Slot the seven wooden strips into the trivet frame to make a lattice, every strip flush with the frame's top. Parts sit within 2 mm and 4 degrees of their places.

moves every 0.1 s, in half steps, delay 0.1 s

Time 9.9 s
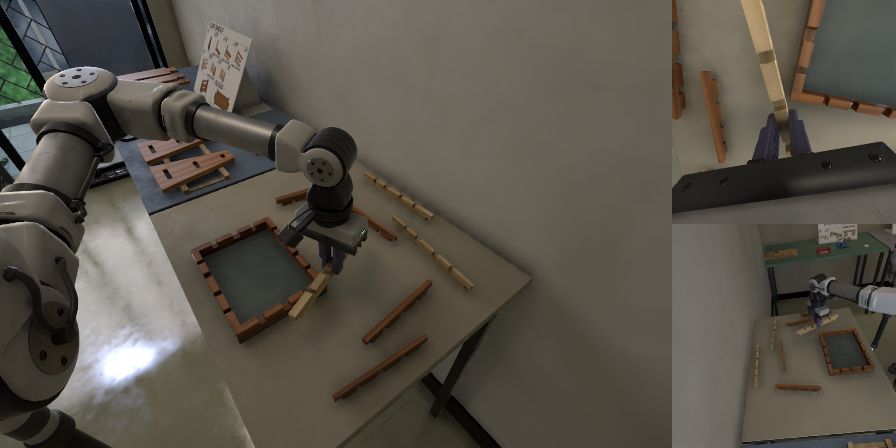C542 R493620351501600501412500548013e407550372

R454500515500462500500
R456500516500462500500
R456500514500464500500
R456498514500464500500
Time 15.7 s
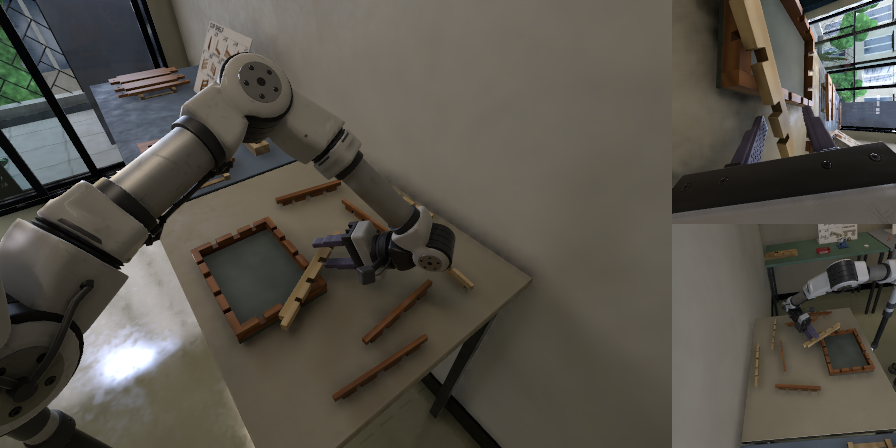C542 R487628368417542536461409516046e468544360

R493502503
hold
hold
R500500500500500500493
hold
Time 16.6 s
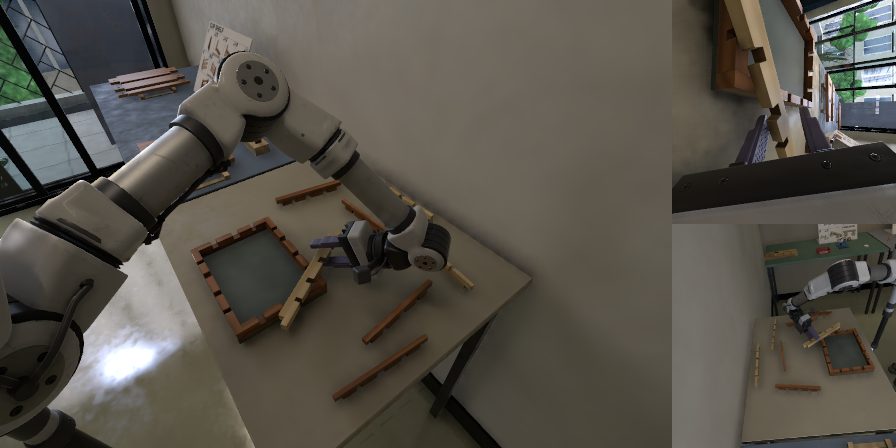C542 R486628368417542536461409516039e467544360

R500500500500500500495
hold
R500500500500500500495
hold
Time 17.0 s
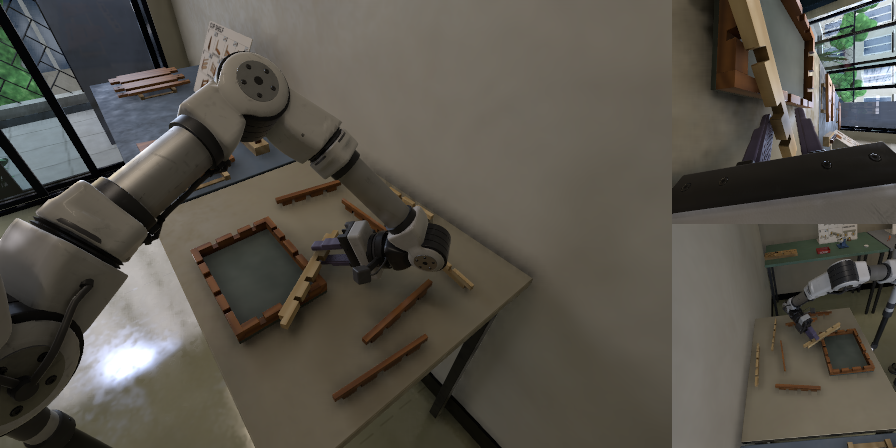C542 R486628368417542536461409516028e467544360

R500500498500500500495
R502500498
R502500498500500500494
R502498500
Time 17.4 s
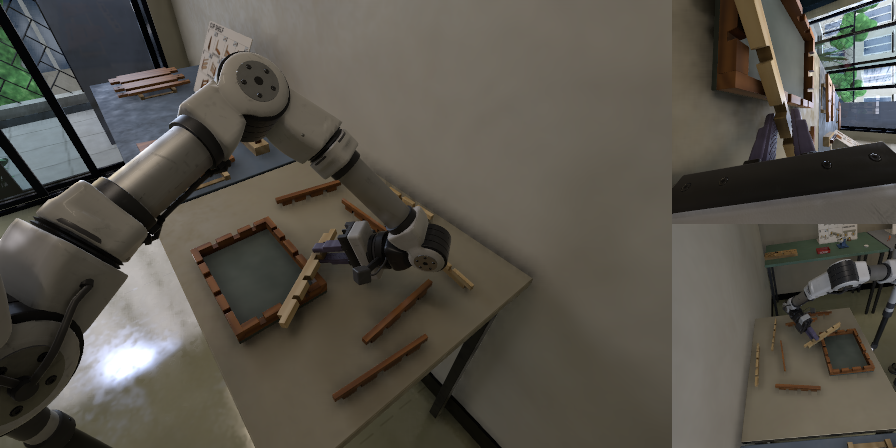C542 R486628368417542536461409516019e468544360

R502498500
R502498500500500500493
R502500500500500500493
R500500500500500500493
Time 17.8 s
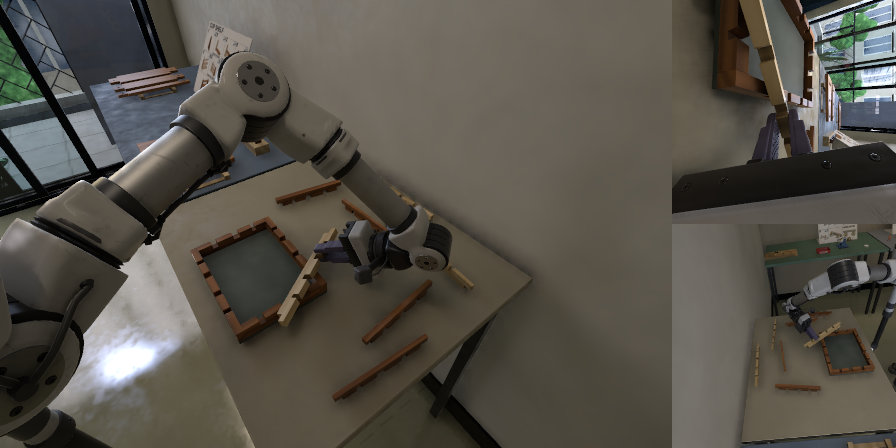C542 R486628368417542536461409516014e468544360

hold
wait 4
R500496500
R500490500
R500478500
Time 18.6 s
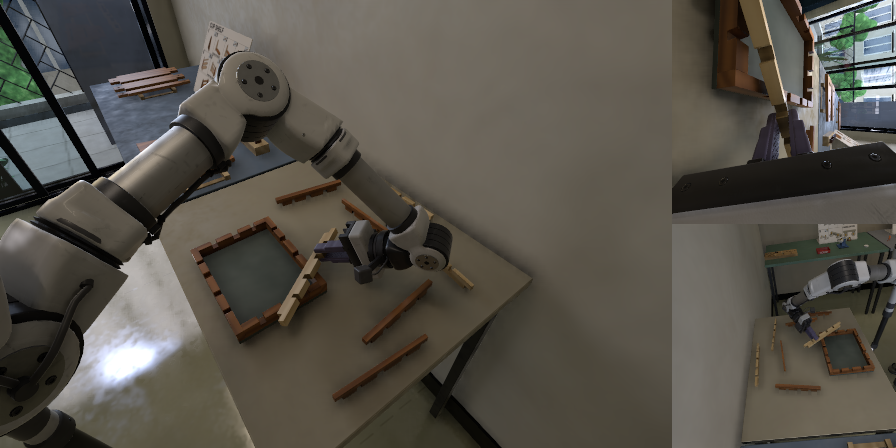C542 R486628368417542536461409516013e468544360

R498468500
R494460501498496498500
R485458501495490493500
R479470502494486487500
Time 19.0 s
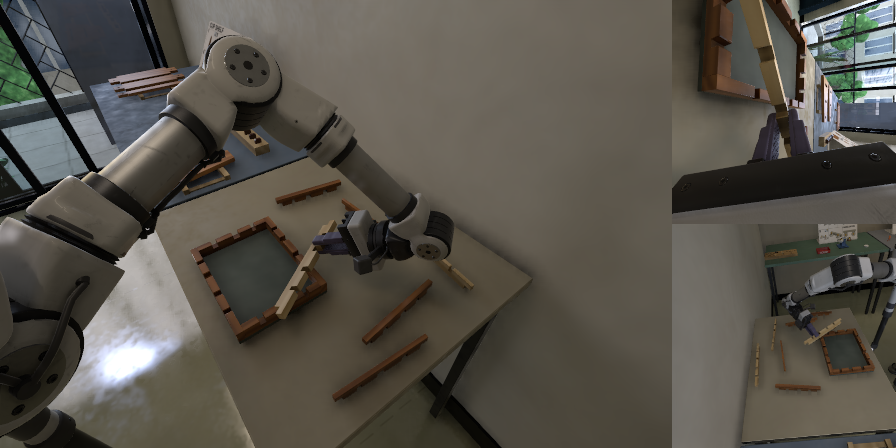C542 R485621368417544534459410516013e466540360

R473488501494482480500
R470502498494480478500
R470504498494478478500
R472504498496480479500
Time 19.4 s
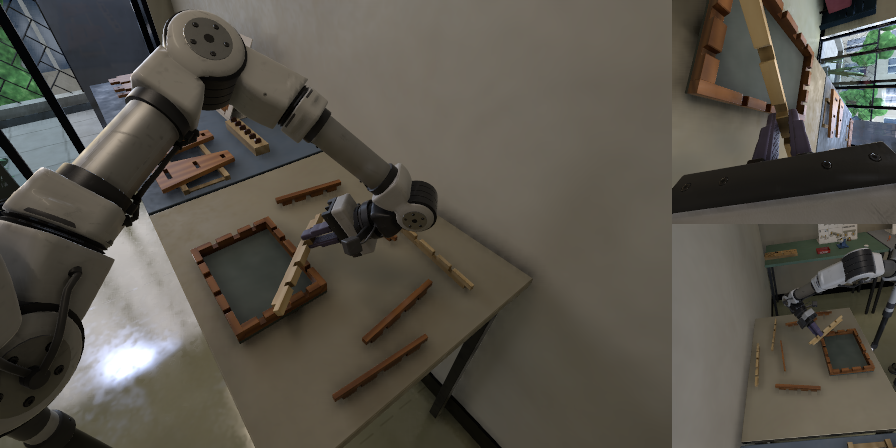C542 R480619368420556522446417514013e455533362

R471502500496480477500e434488515
R471500500496480477500e425498520
R471502502498480477500e423502517
R473502501498480479500e424508515
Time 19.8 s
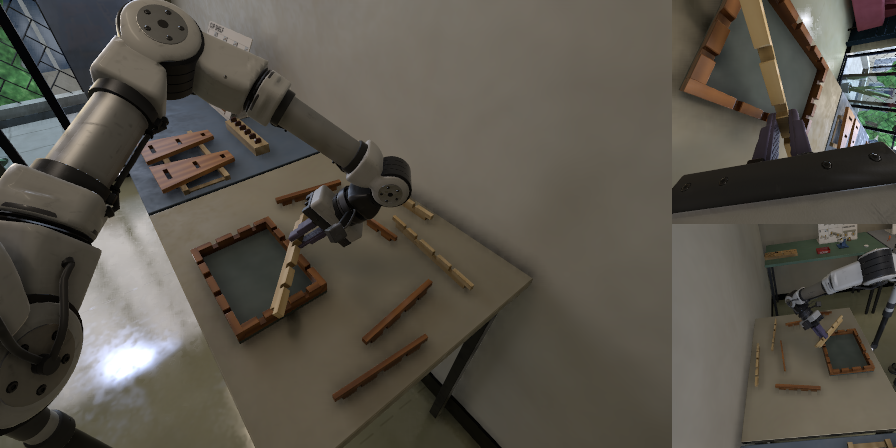C542 R474619368428569509432427507013e442531365

R475502501500480478500e424512513
R475504501500480478500e423506509
R473504501500480478500e426500502
R473504501500480478500e422508501
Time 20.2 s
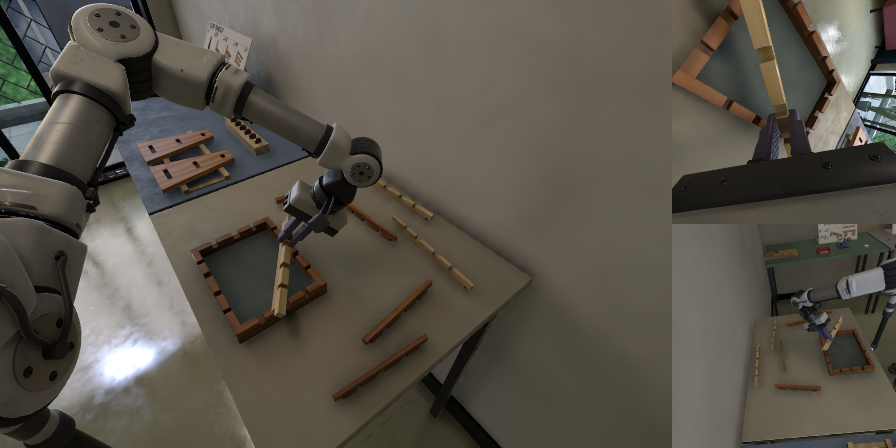C542 R469620369439579500421439496013e426532368

R473502501502480478500e414520501
R473502503502480478500e417516496
R475502505504480478500e420516492
R475502505504482478500e416528491
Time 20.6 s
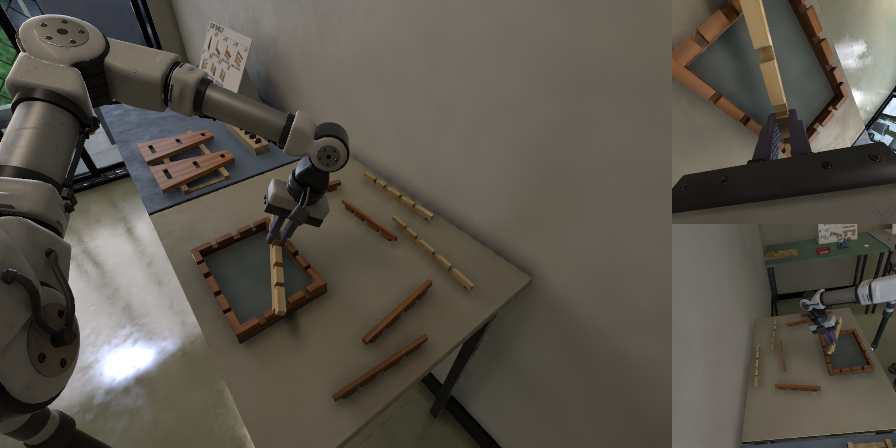C542 R464620369453588494414452484013e410534368

R475500505506482479500e421522486
R475500505506480479500e425510479
R475498505508480479500
R475500505508480479500
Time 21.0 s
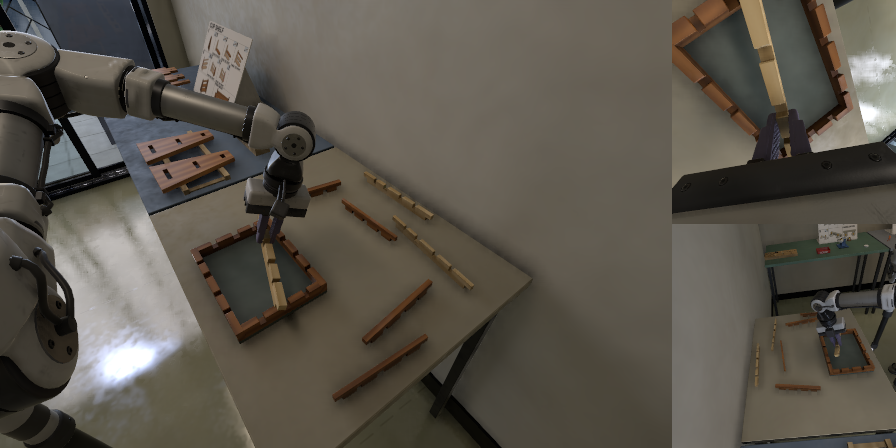C542 R459620370467594493411467470013e394538365

R474500507508482479500
R476500507508480479500
R476500507510480480500
R476500509512480482500
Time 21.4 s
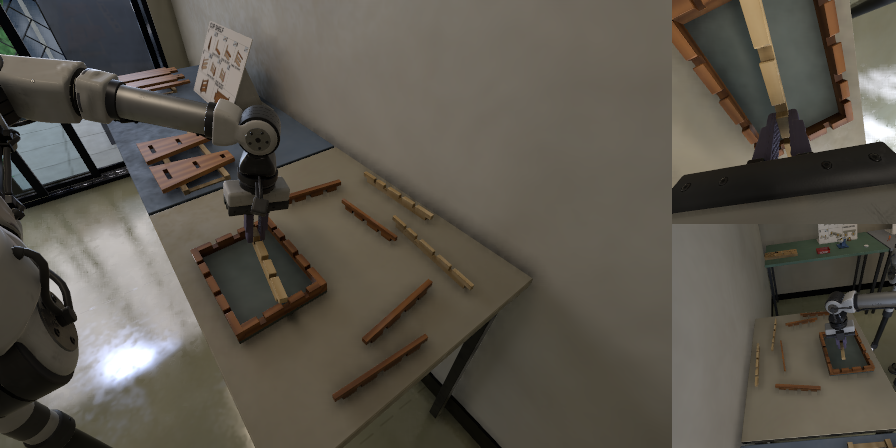C542 R454620372482598495412482456013e380538358

R474502507512482482500
R476508507510484482500
R478516506509486485500
R487526504506490491500
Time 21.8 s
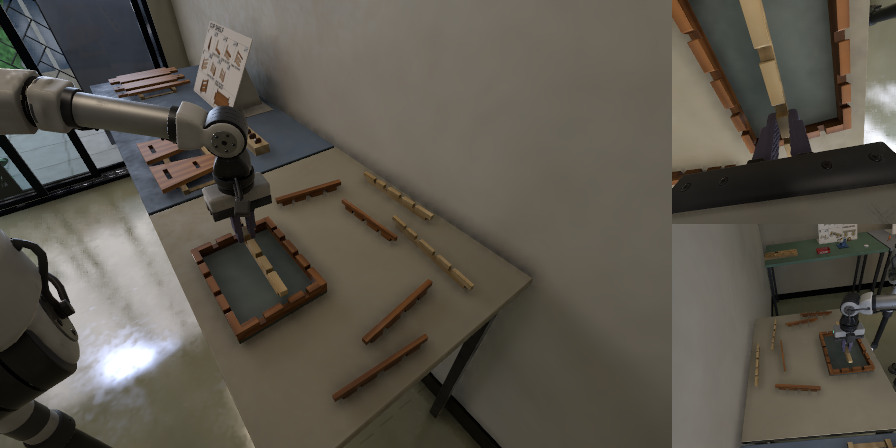C542 R449621374495600502417497444013e368539351

R494530501
R500526500
R500516500
R500508500
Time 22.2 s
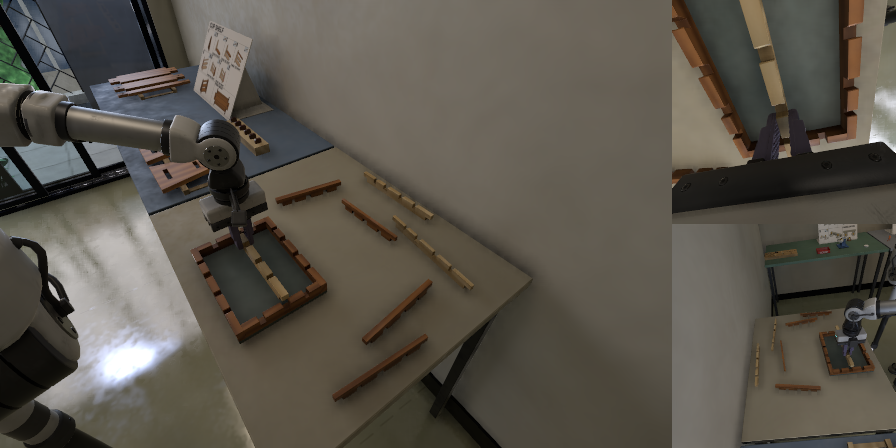C542 R448627374498600503419500442013e365542349

hold
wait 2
R500500502
R499500504
R501502504
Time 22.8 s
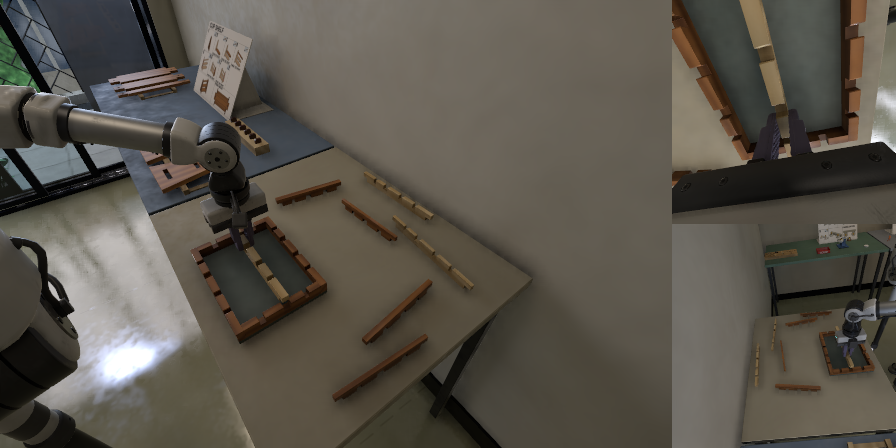C542 R448627374498600503419500442013e365543349

R502504502
R502504500
R500506500
R500506498
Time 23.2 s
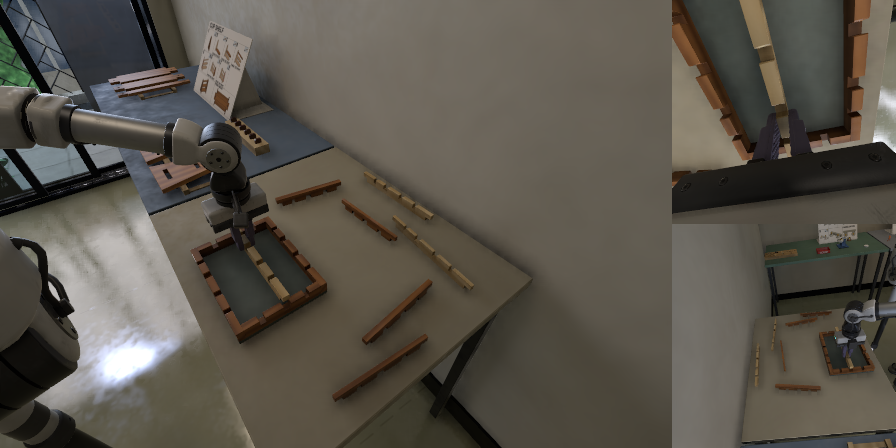C542 R448628375498600503419500442013e365543350

R500506500
R500506500
R498506500
R498506500
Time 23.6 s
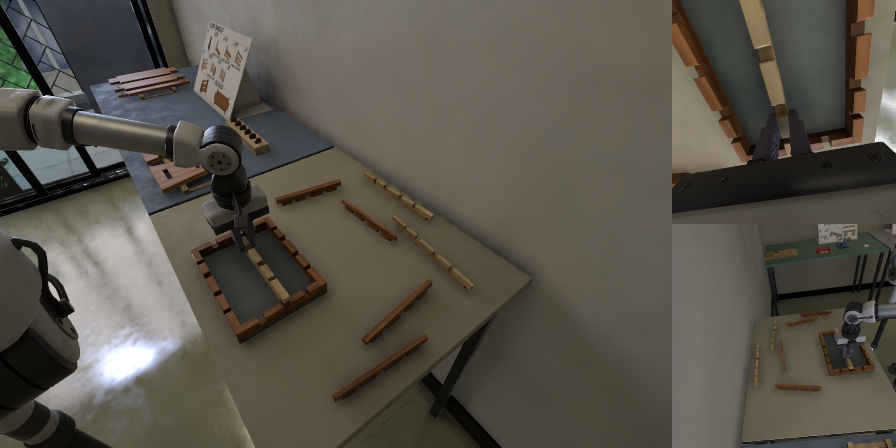C542 R448629375498600503419500442013e365544350

hold
R500502500
R500502500
hold
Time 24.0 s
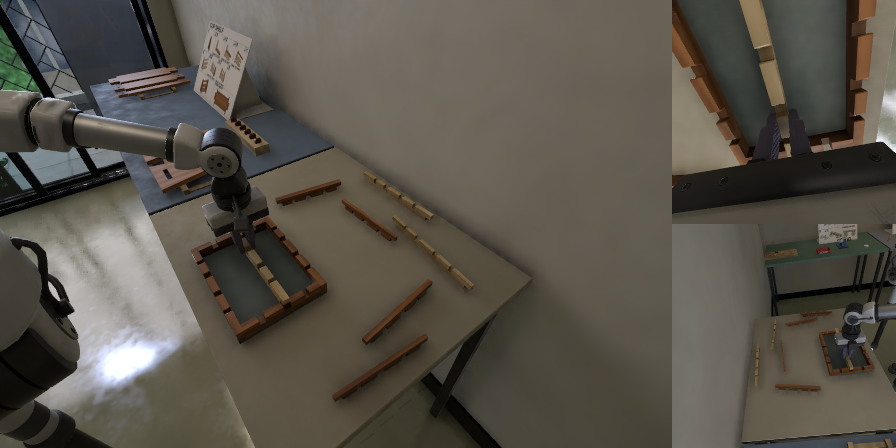C542 R448630374498600503419500442013e365544350

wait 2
R500500500
R500502500
R500504500
R500506500
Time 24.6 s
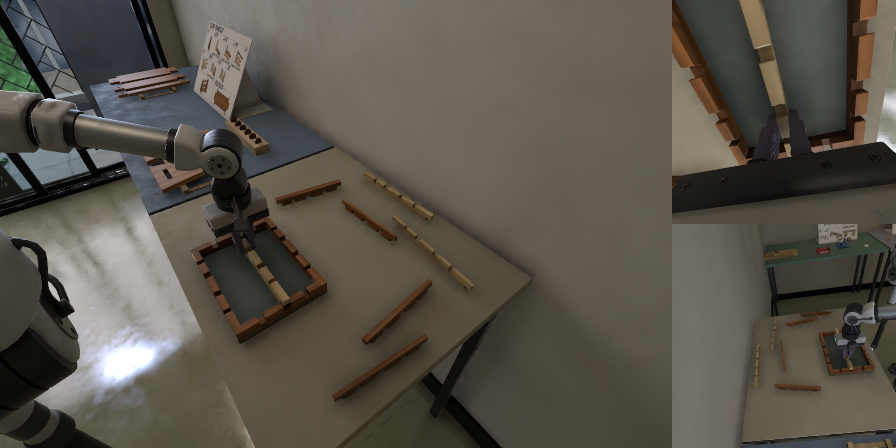C542 R448630374498600503419500442013e365545350

R500506500
R500506498
hold
R502504500
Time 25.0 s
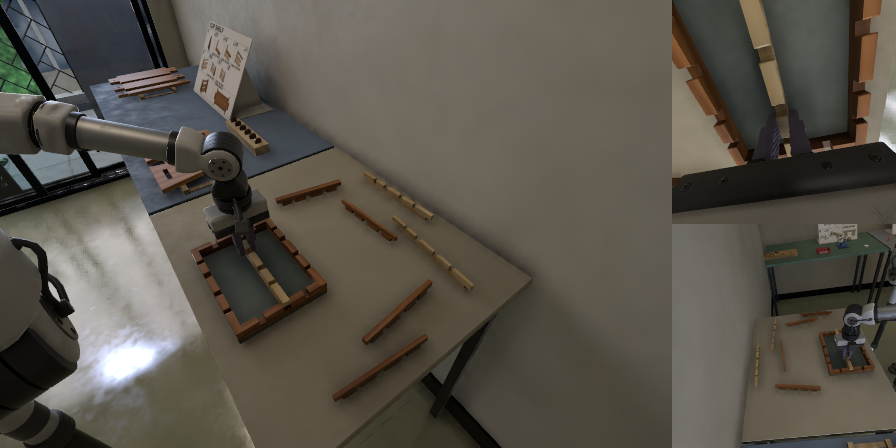C542 R448632374497600504419500442013e365545350

R502504500
R502506500
hold
R502504500
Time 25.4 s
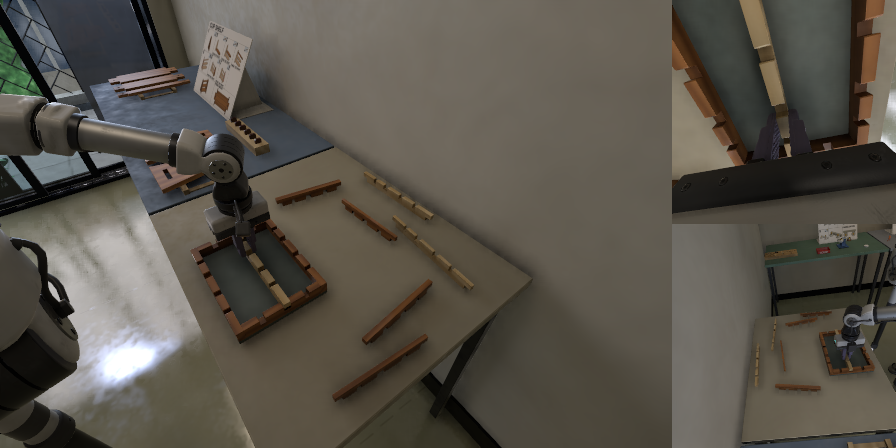C542 R448633374497600503419500442013e366546351

R502506500
R502508500
R502506500
R502506500
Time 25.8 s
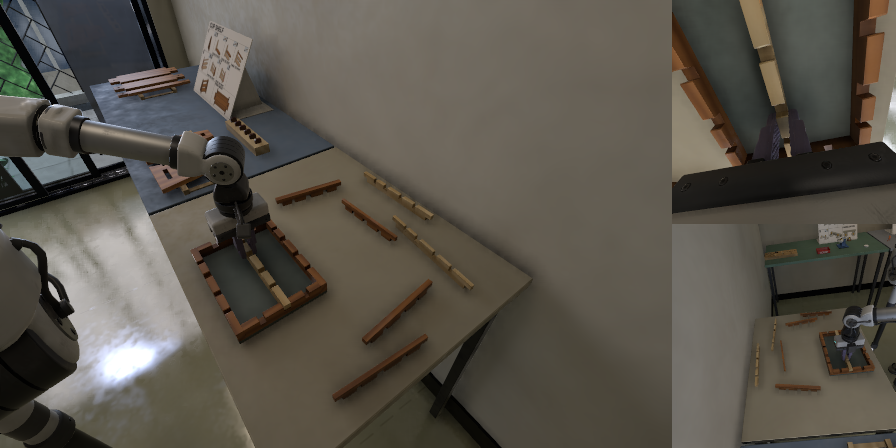C542 R448634374497600503419500442013e366546351

R500506500
R502506500
R500500500
hold
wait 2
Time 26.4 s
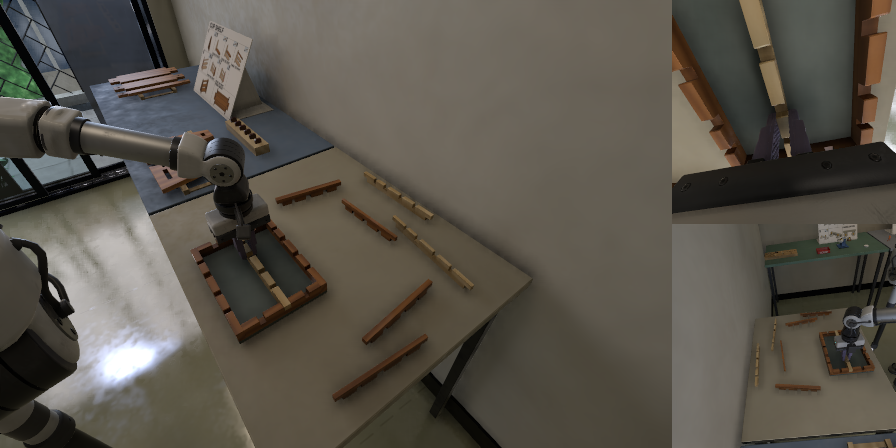C542 R448634374498600503419500442013e366547351

hold
hold
R502500500500500500519
hold
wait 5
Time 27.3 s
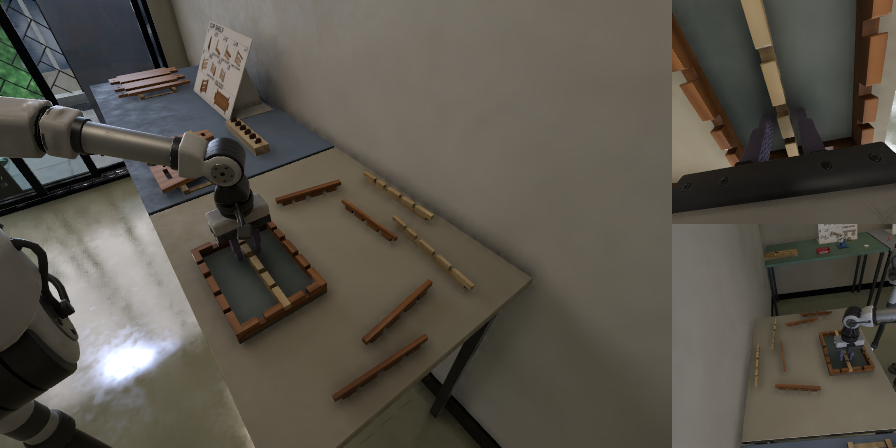C542 R448634374498600503419500442032e366547351

R498496500
R500492500
R500484500
R500476500
R500470500
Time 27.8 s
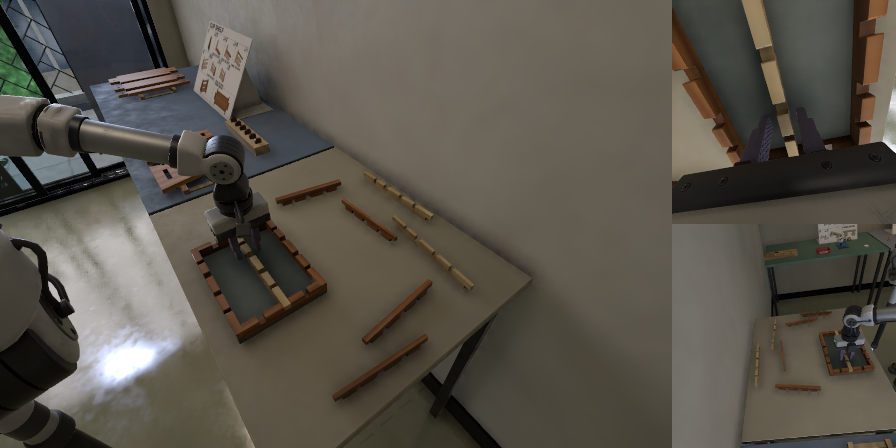C542 R448633374498600503419500442032e366546351

R500470500
R500478500
R498486500
hold
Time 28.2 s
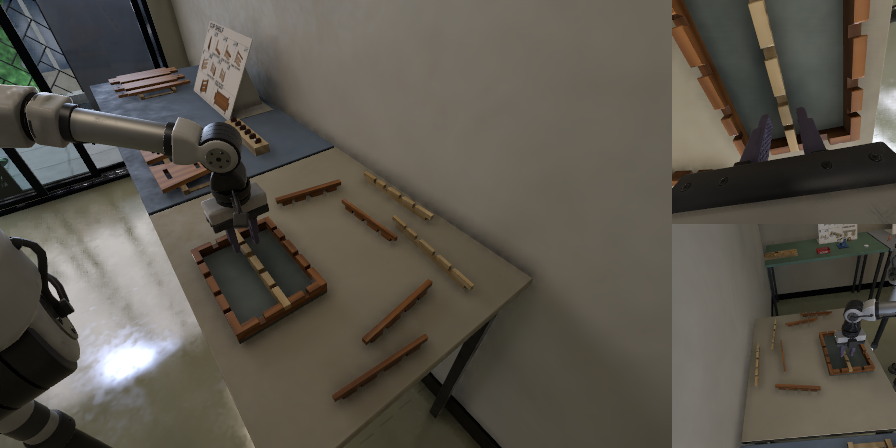C542 R448627374498600504419500442032e365543349

hold
hold
R506498501
R512494500
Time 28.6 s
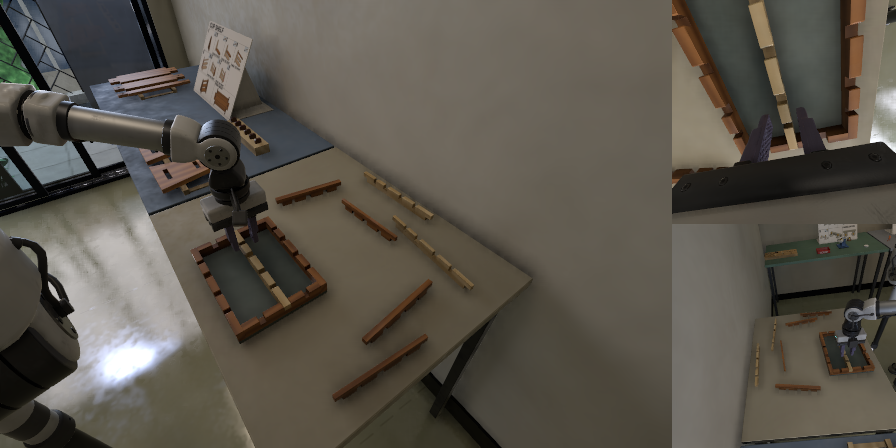C542 R448626374498600503419500442032e365542349

R524488501
R536484501
R555482503500502500500
R568482505
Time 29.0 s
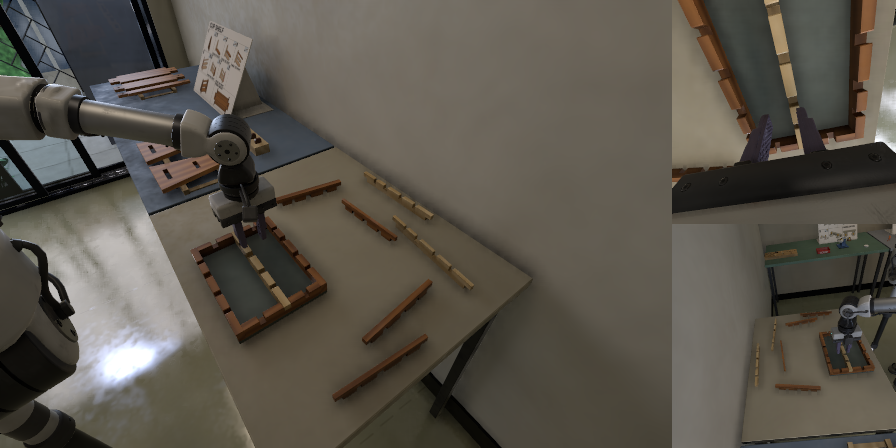C542 R454624374498600503419500442032e369542352

R581486504500502498500
R589492503498502498500
R593498502498504498500
R593502504
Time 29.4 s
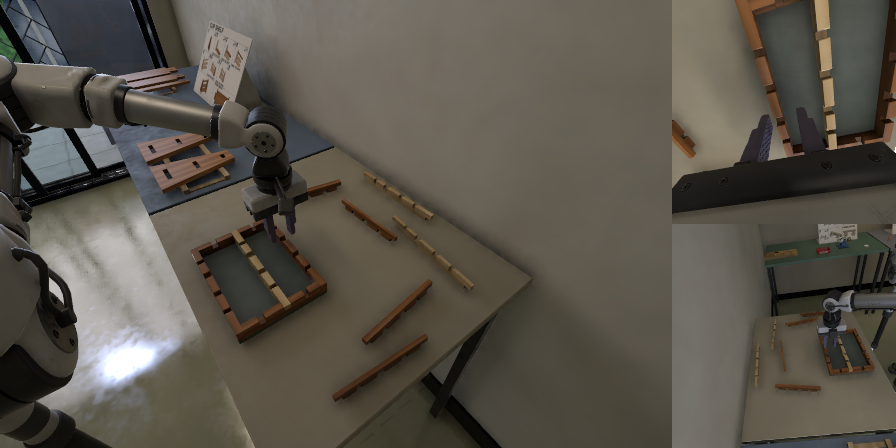C542 R471621375498600503418500443032e382541360

R593504502500502500500
R595504503500502500500
R595502503500504498500
R595502505
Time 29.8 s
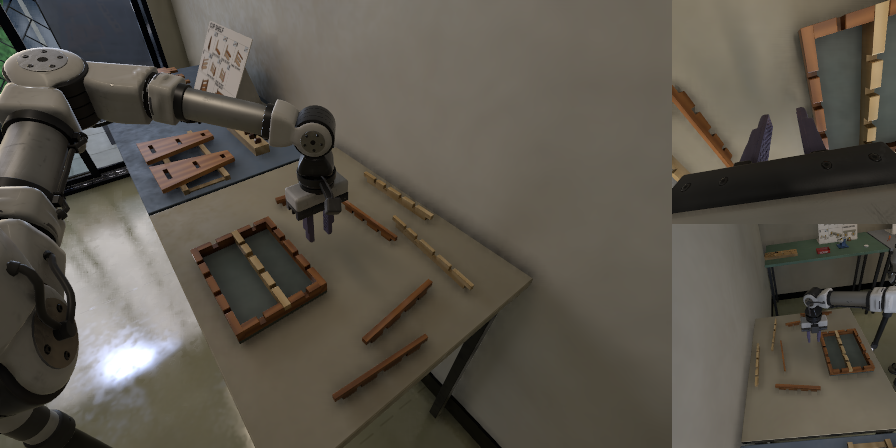C542 R490622376498600502417500445032e400543369

R595500505500502498500
R595500503498502500500
R595500505498504500500
R595502507
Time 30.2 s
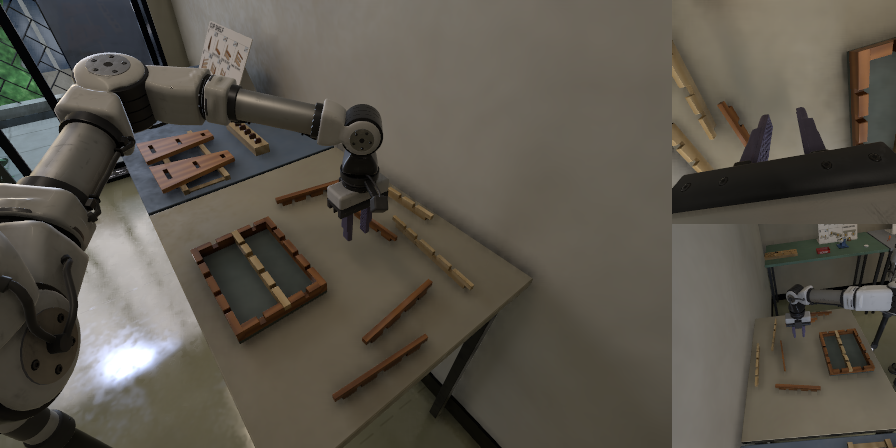C542 R509622376499600501416500446032e418546372

R595502505500502498500
R595502503500502498500
R593502504500504498500
R591500506
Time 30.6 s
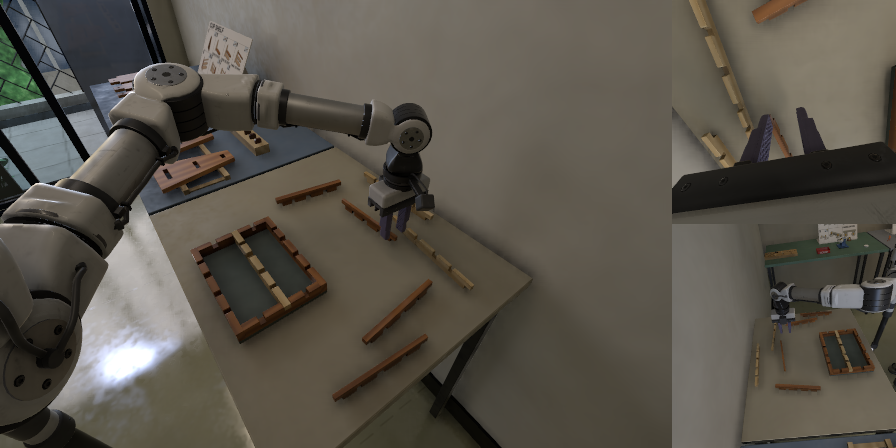C542 R529622377499600501415500448032e437550372

R585504505500502498500
R575510503
R553522502
R528528502
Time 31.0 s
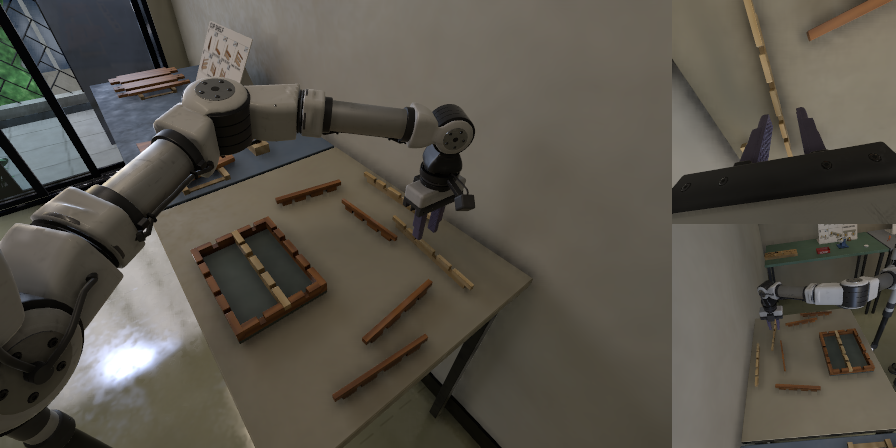C542 R545624378500600501414500449032e454554369

R510528502
R502520500
R500510500
hold
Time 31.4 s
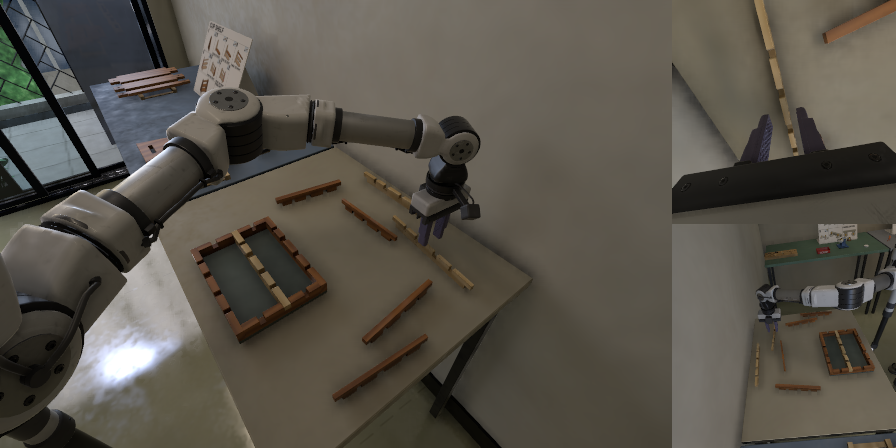C542 R547629378500600501414500449032e458557368

hold
R500502500
R500506498
R498514498500502500500
R498518498
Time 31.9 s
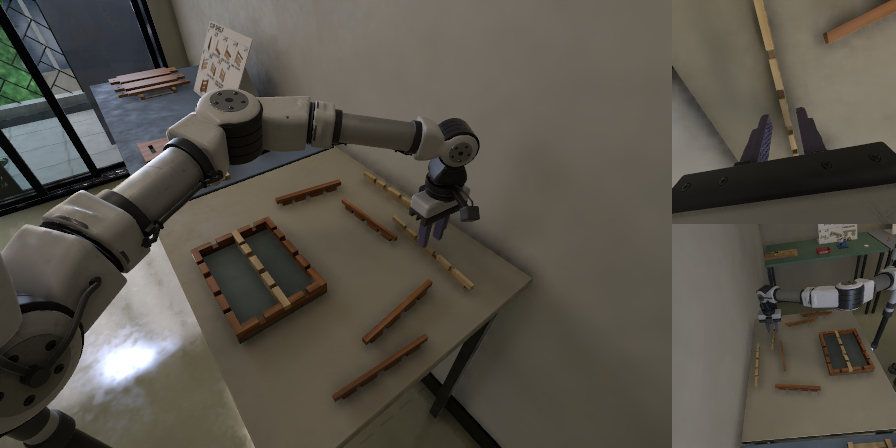C542 R547630378500600501414501449032e458557368

R498524498
R500528498
R500528498
R498522498
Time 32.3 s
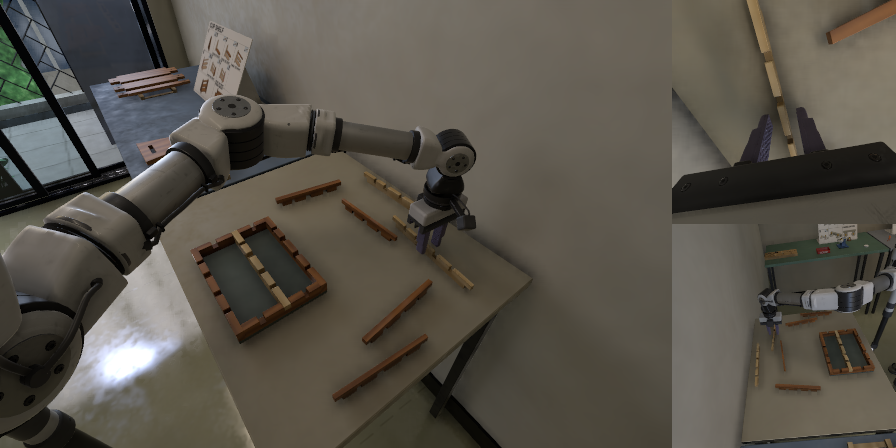C542 R547635378500600501414501450032e458559368

R498514498
R500508500
R500504500
hold
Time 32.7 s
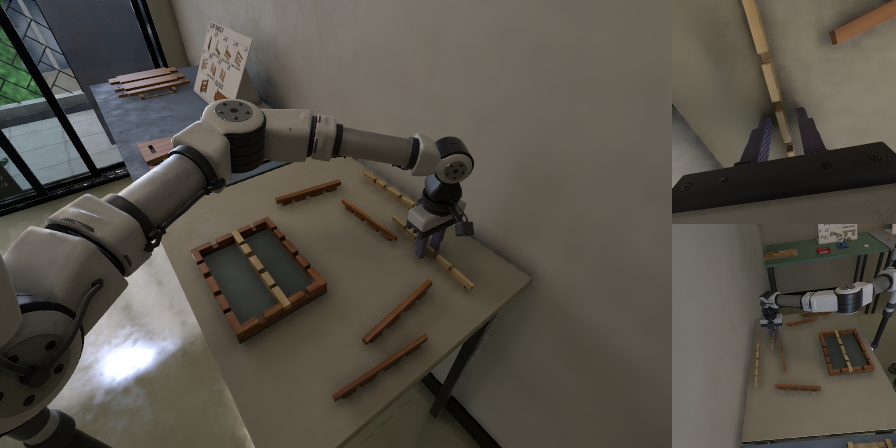C542 R547637377500600501414501450032e458561368

R500500500498500500484
hold
R500500500500500500500
hold
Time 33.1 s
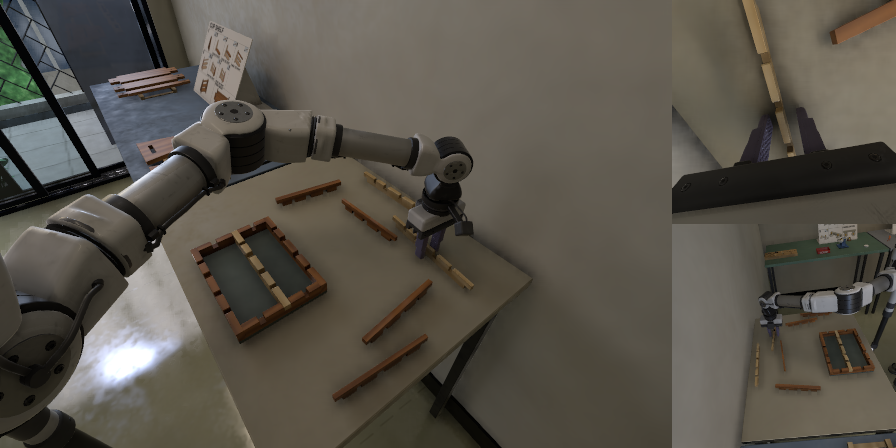C542 R547638377500600500414500449025e458562368

hold
hold
R500500500500500500484
hold
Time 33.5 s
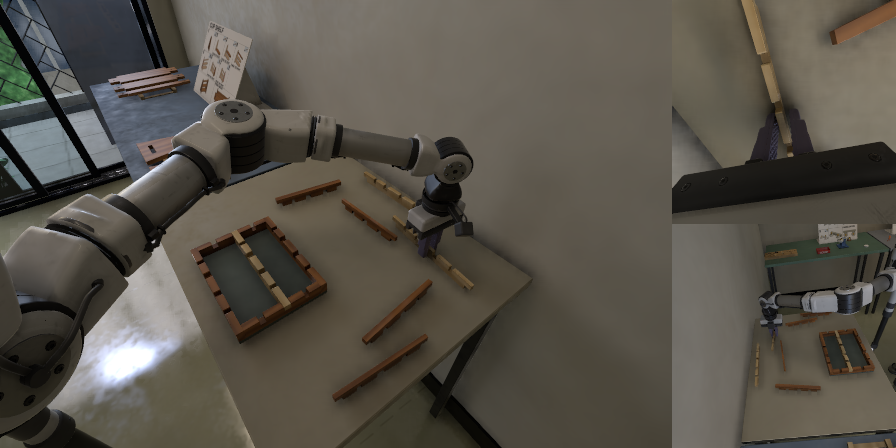C542 R547638377500600501414500450009e458561368

hold
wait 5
R500494500
R500488500
R502478500
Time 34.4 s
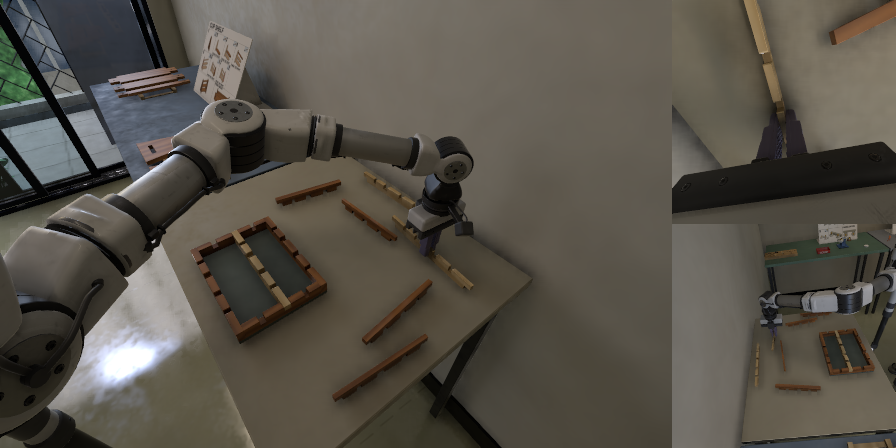C542 R547637377500600501414500450007e458561368

R502468500
R498454502
R489446502
R467452500
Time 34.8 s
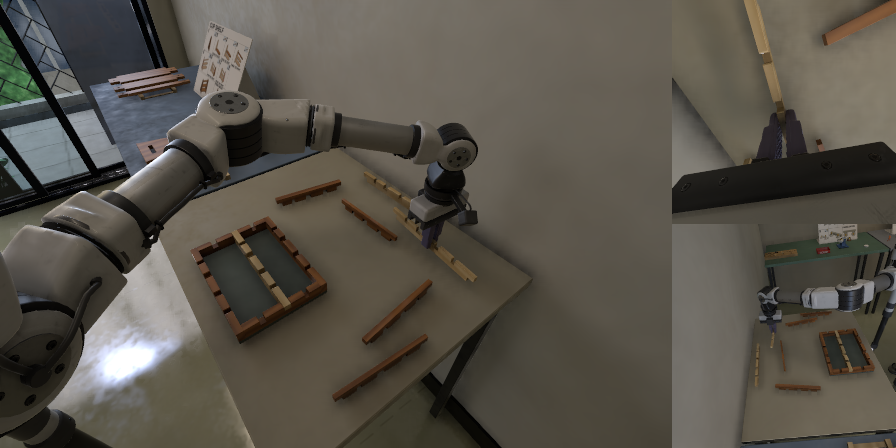C542 R547630377500600501414501450007e457558368

R445466497500498500500
R428482494
R420492490498496502500
R416498491
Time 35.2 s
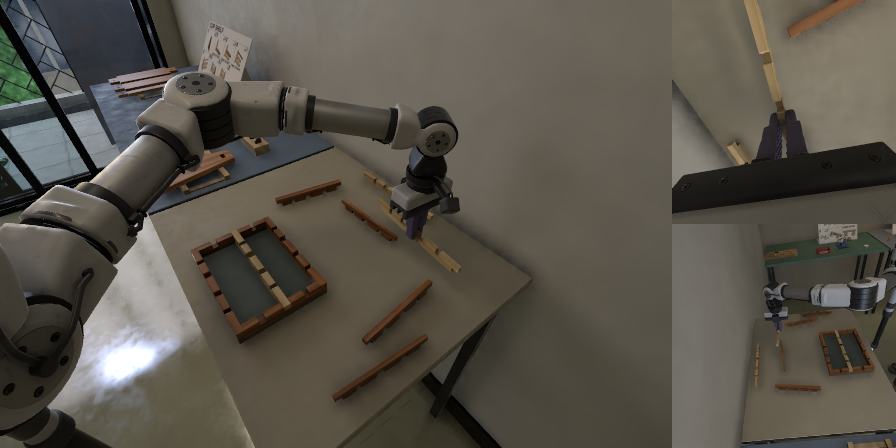C542 R535623377501600501414501449007e447552371

R416500493
R416500493500498500500
R416500491500496500500
R416500493
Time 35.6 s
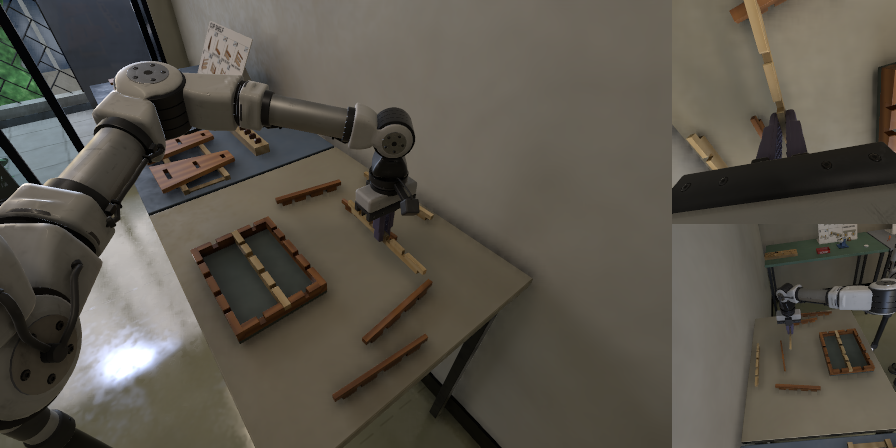C542 R518623375501600501415501447007e430549373

R418500494498498502500
R418498494500496502500
R416496493
R416496491500498500500
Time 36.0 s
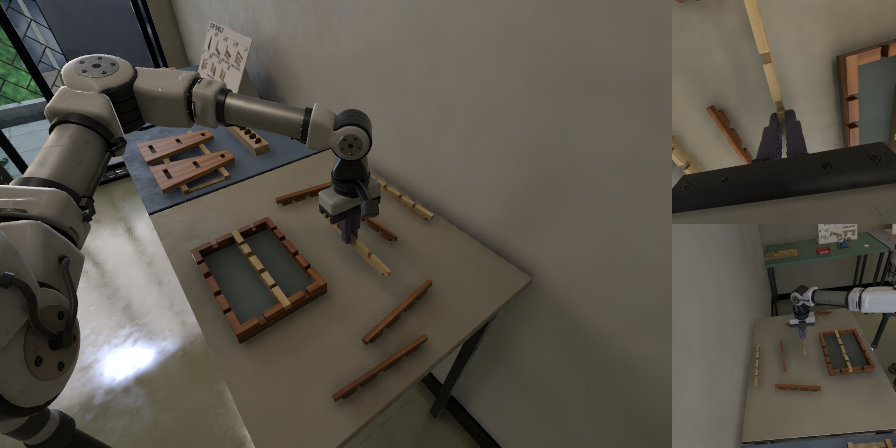C542 R501623374500600501417500445007e414547372

R416500491498498500500
R418500492498496502500
R420500492
R418498490500498502500
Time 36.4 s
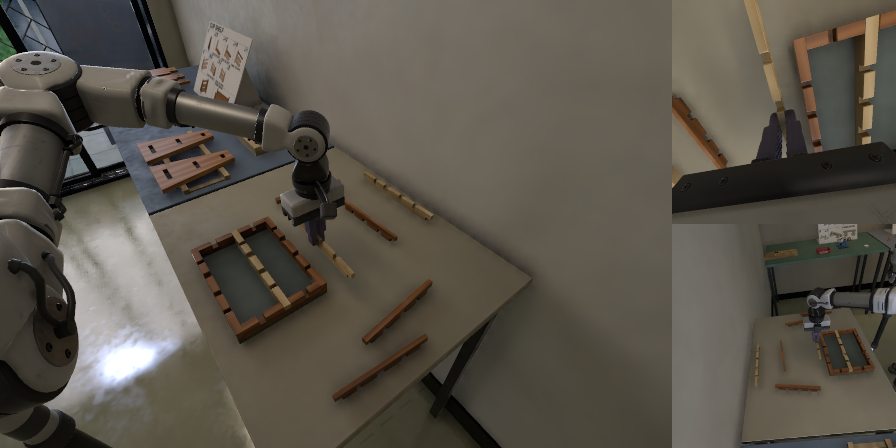C542 R484623372500600500418500443007e397544368

R418498490500498500500
R426500493
R438504496500498500500
R456514497500498502500
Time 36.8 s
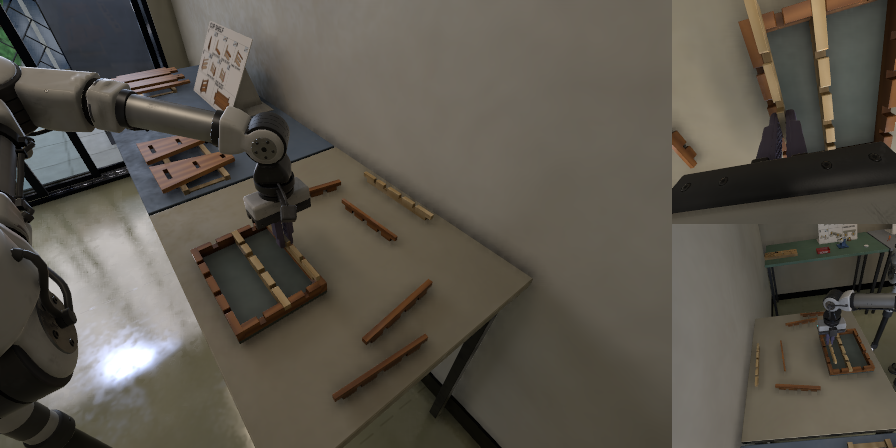C542 R469623371500600500418501442007e382543361

R474522499
R490522500
R498516500
hold
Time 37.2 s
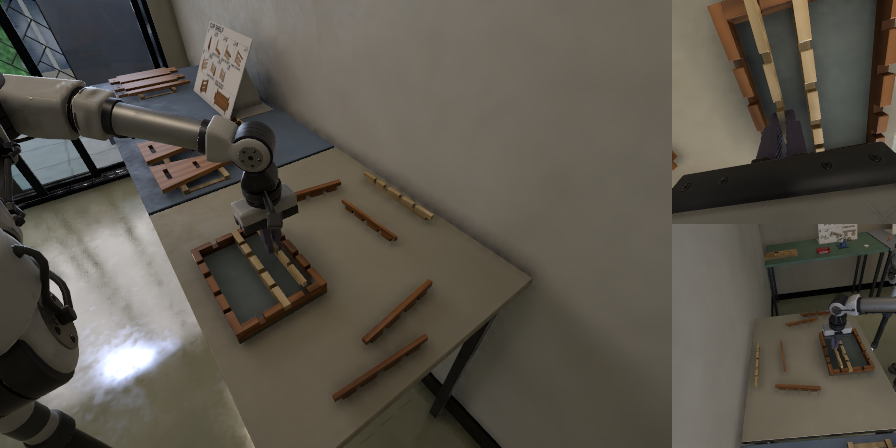C542 R464626370499600500419500442007e377544358

R502502500
hold
R500500500
hold
R500502500
R500504500
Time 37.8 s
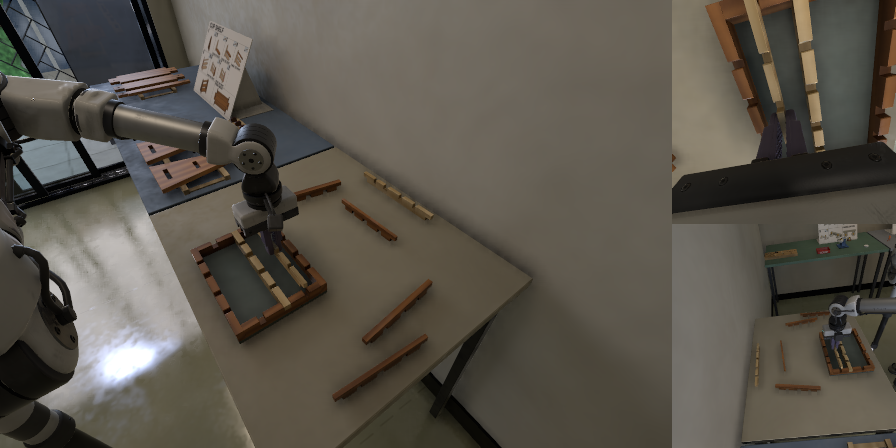C542 R464627370499600500419500442007e377544359

R500506500
R500506500
R500506500
R500508500
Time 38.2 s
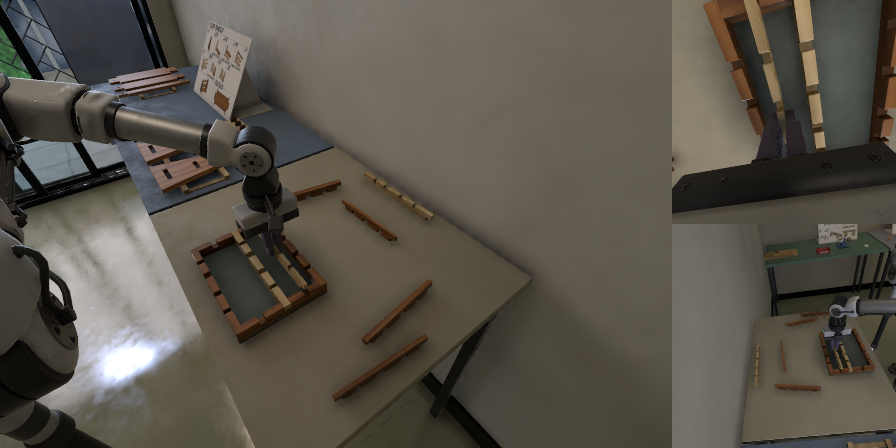C542 R464628370499600500419500442007e377545359

R500508500
R500506500
R500506500
R500506500
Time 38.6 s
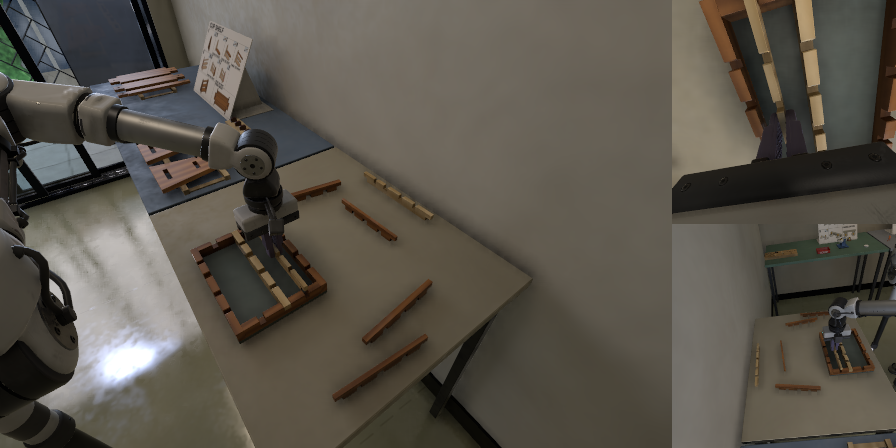C542 R464630370499600500419500442007e377545359

R500506500
hold
R500502500
hold
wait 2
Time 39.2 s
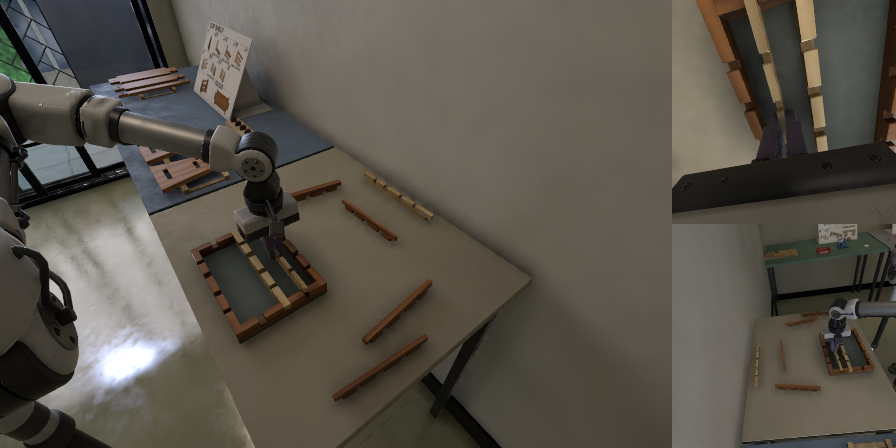C542 R464631370499600500419500442007e377546360

R502500500
R502502498500498498500
hold
R500504500
hold
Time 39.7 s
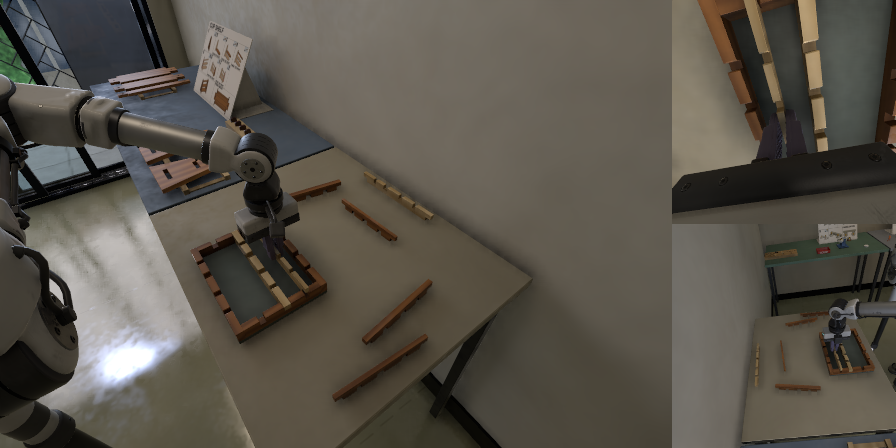C542 R464631370500600501419501441007e377546359

R500504500
R500504500
R500506500
hold
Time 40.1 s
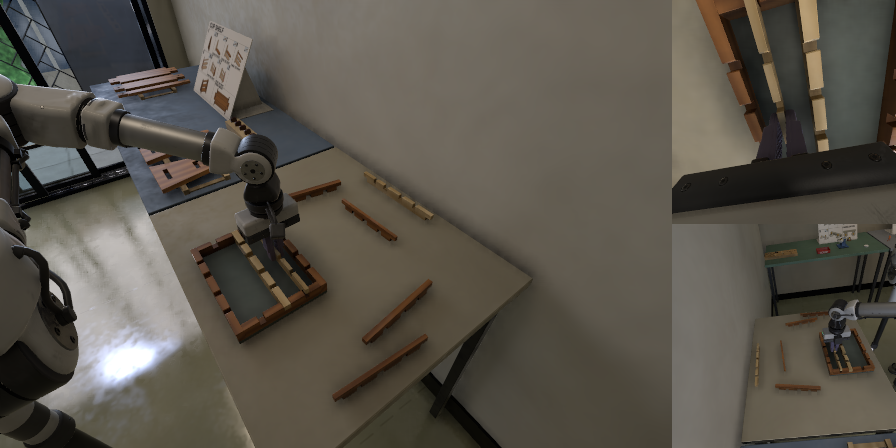C542 R464632370500600501419501441007e377547360

R500504500
R500506500
R500508500
hold
